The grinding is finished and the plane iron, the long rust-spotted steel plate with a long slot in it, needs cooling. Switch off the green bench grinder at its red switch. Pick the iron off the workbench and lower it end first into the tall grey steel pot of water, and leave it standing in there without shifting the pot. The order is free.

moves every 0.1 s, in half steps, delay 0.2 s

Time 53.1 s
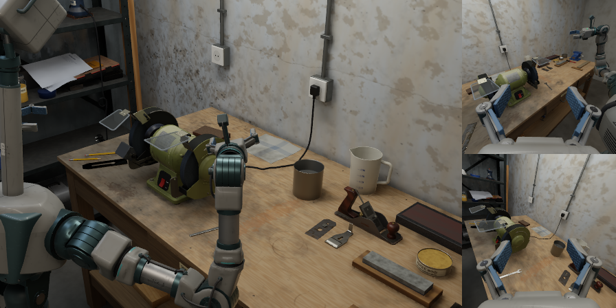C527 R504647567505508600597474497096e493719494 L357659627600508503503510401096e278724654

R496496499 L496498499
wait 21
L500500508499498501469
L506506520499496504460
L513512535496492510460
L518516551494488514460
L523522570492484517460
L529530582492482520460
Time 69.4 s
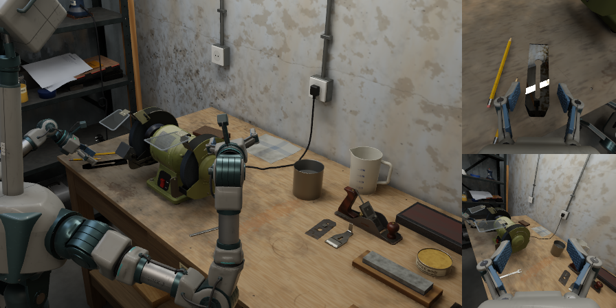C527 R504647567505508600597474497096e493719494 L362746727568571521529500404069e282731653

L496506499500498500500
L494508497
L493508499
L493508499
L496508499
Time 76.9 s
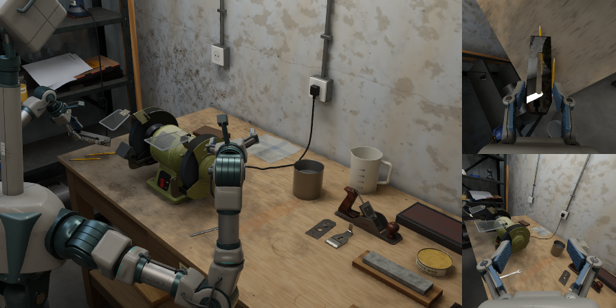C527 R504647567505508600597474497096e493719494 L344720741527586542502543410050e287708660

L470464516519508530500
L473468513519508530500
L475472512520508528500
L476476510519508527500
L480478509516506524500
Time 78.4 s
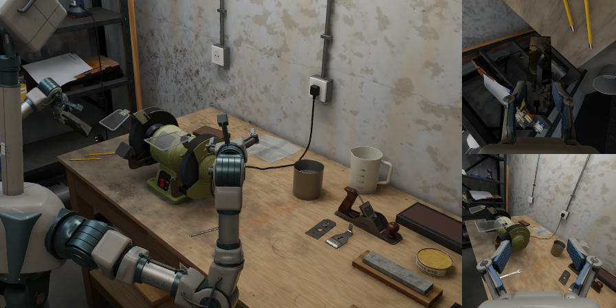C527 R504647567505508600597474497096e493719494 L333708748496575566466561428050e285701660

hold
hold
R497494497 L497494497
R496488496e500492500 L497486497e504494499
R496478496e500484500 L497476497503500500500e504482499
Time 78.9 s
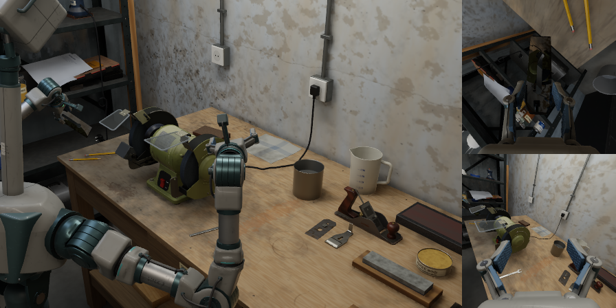C527 R504647567505508600597474497096e493719494 L333708748496575566466561428050e285701660

R497468494501500499500e499474499 L496466496e504468496
R497462494e497466497 L496458496501500499500e506458494
R496456496e496458496 L499452496e508452494
R497448497e496450493 L499448496e510448496
R499442499e498442490 L499442499e511442494
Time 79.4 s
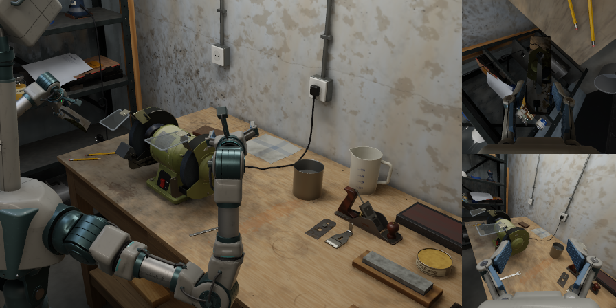C527 R504640566505507600596473497096e492711494 L332699748496574567466562429050e285692658

R497448497e497448492 L499448499e510446496
R497452497e497454494 L500452497e510450496
R497454500e497458497 L499456499e507454496
R497454500e499456496 L499454499e507452496
R497462497e497464497 L497462497e507460496
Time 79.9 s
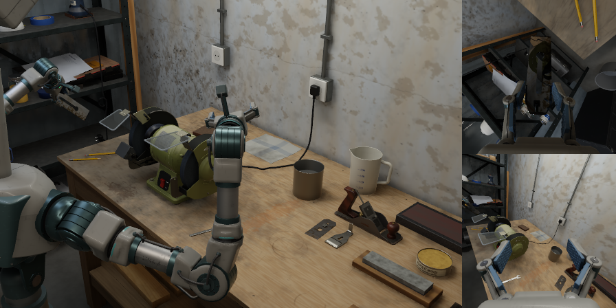C527 R504626566505507600596473497096e491696492 L333686748496574567466562429050e286677657

R497460497e497462497 L497458497e508460497
R499454499e499456496 L499454499e508454497
R499460499e499462496 L497460497e508458497
R499464499e497466497 L497464497e507462499
R496458499e497460497 L499458499e508456497
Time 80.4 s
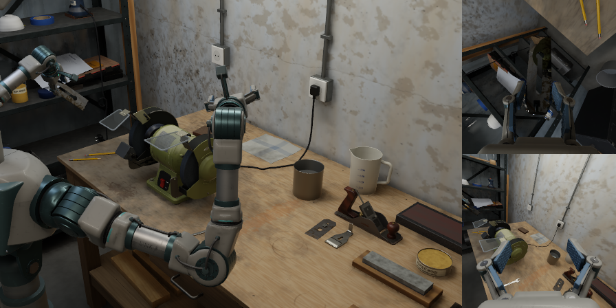C527 R504615566505507600596473497096e491686491 L332675748496574567466562429050e287665655

R496454499e499456499 L497454500e508452497
R497454497e499456499 L496454499e507452499
R499456499e499456499 L497456497e507454499
R497454500e500454497 L499454499e507452499
R497460500e500462497 L499460499500500500500e508460500
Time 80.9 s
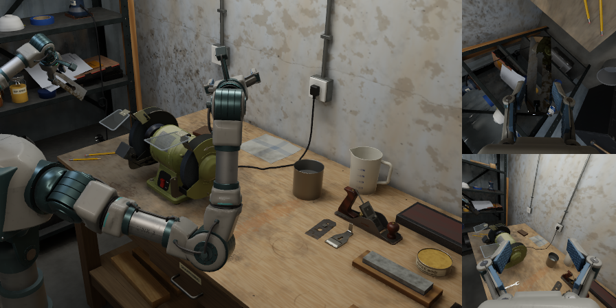C527 R504604566505507600596473497096e490674490 L332664748496574567466562429050e288653654

R499466499e499466499 L497466497e508466500
R499462499e499462499 L497462497e506462500
R496458499e500460500 L497460497e506460500
R494462497e500464500 L497462497e506464500
R497464497e499466499 L497464497e507464501
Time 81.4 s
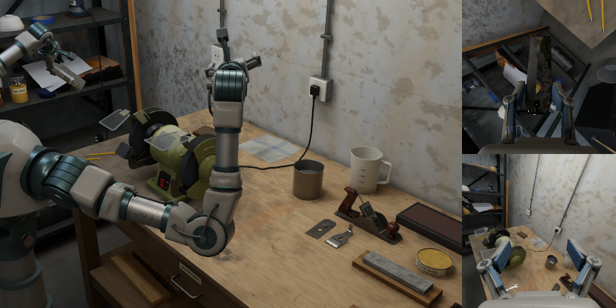C527 R504594567505507600596473497096e490664490 L333654748496575566466561429050e288642654

R499460499e499460499 L499460499e507460501
R499460499499500501500e499462501 L499460499e506456500
R496468499e499470507 L497466497e503460500
R496476499e500480506 L497476497e503472500
R496484499e500488500 L496486499e506484500
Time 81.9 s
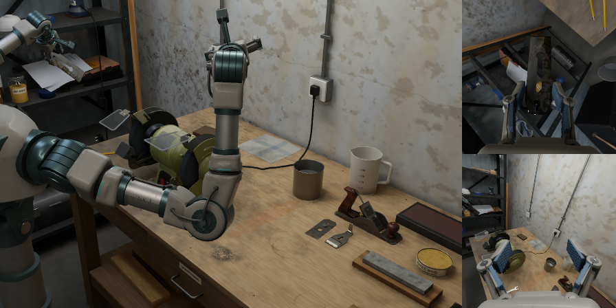C527 R504585567505508600597474497096e490654490 L333645748496575567466561429050e288631653

hold
hold
hold
hold
hold
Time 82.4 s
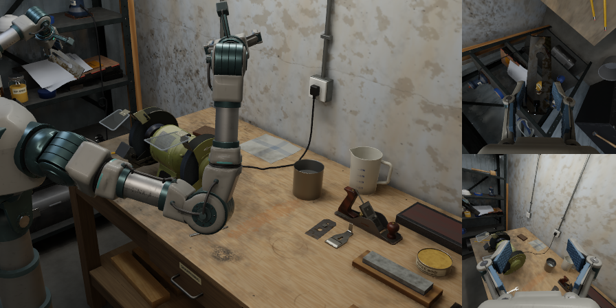C527 R504583567505508600597474498096e490653490 L333643748496575566466561429050e287629653

R497496497 B500499497
B501495491
L499496496500500500500 B503490482
B504485473
B505480464
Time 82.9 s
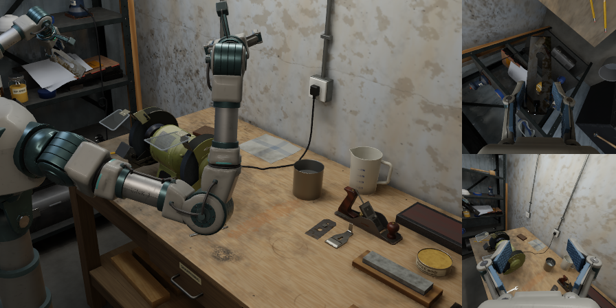C527 R505582563508508599596474495096e490653486 L339643749498575566464561430050e293629655

B506475455
L510488490 B506472448
B507468441
B508465435
B508462429
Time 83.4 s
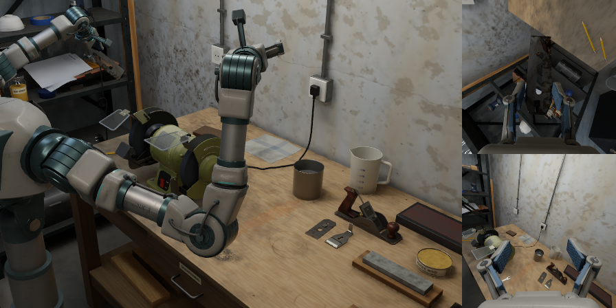C527 R520582536523508597594474480096e493653459 L385643745508575566453561436050e329629660

B508461426
B508459423
B508457420
B508456419
B509456419
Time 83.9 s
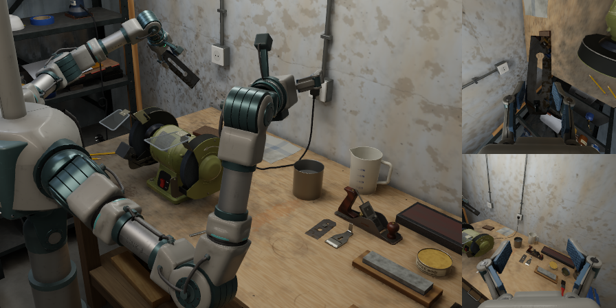C527 R534582477551508586584474452096e486653415 L469643717528575560436561453050e385629654

B509457420
B508458422
B508460427
B508463431
L493496501 B507466436
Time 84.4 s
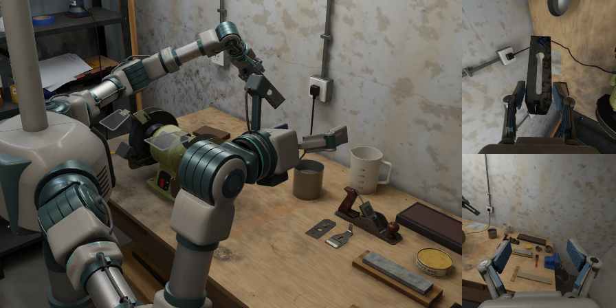C527 R532583422572508569568474431096e466653373 L534643672542575551426561472050e440629632

B506469442
B506473449
B506477456
B505481465
B503486474
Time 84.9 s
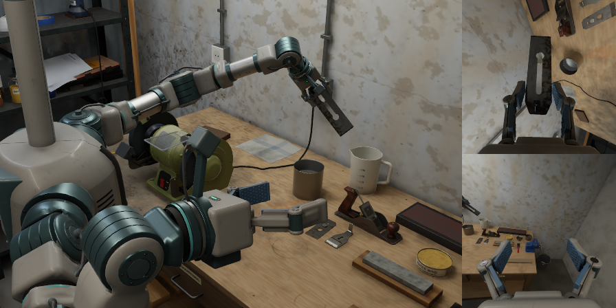C527 R518583379586508551551474418096e444653349 L575642622553575540422561490050e473629607

B502491483
B501496492
hold
hold
hold
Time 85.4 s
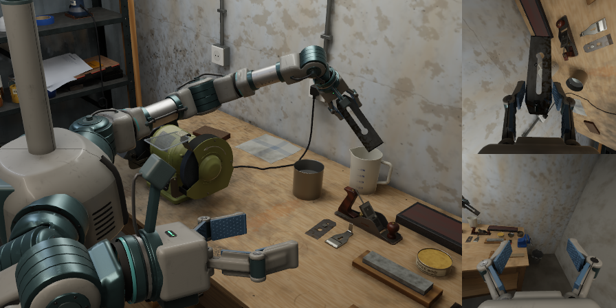C527 R512583367589508545545474415096e438652342 L586642605556575536421561495050e481629599

hold
hold
hold
hold
hold
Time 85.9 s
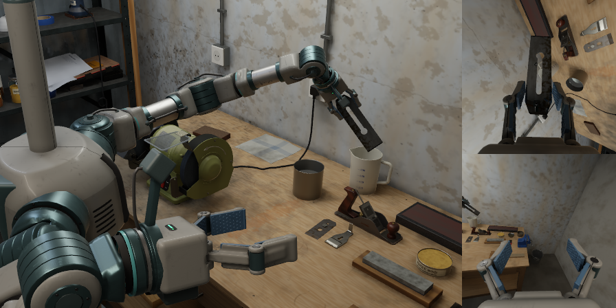C527 R512582368589508545545474415096e438653343 L586643606556575536421561495050e481629599

hold
hold
hold
hold
hold
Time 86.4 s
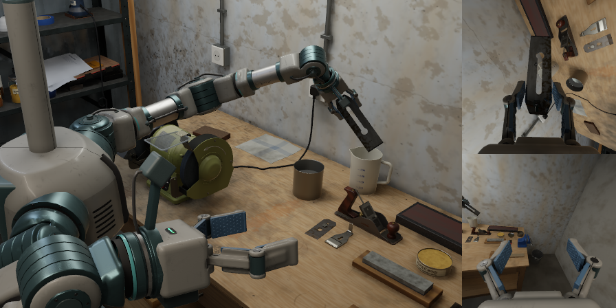C527 R512582368589508545545474415096e438653343 L586643606556575536421561495050e481629599

hold
hold
hold
hold
hold
